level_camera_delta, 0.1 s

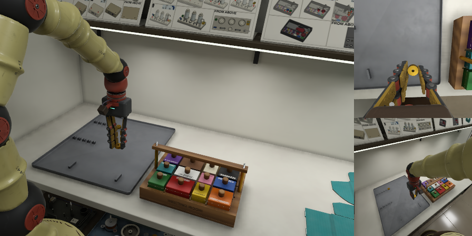R -183 557 884, 0 100 0, 94 0 -34, 23. Base. Camera 1545, 3 45 89, 100 -6 0

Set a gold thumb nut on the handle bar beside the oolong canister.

R528468492500500500477
